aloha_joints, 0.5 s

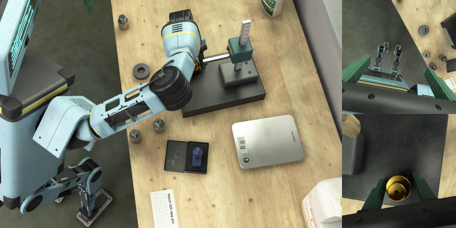R joints -30 140 46 90 -76 89 -31, 529 -376 70, -14 -36 -92, -93 37 0, 54. L joints 160 -2 -75 66 -53 115 -97, 362 -56 398, 0 0 -100, 0 -100 0, 110. Torso joints 398. Camera -136 -826 1429, 32 28 -91, 59 -81 -4
[2.794, -0.042, -1.306, 1.148, -0.918, 2.012, -1.695, 1.00, -0.524, 2.440, 0.797, 1.570, -1.329, 1.556, -0.536, 0.49, 0.398]

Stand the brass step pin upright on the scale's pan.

[2.794, -0.043, -1.306, 1.148, -0.918, 2.012, -1.695, 1.00, -0.523, 2.440, 0.797, 1.571, -1.331, 1.554, -0.539, 0.01, 0.398]
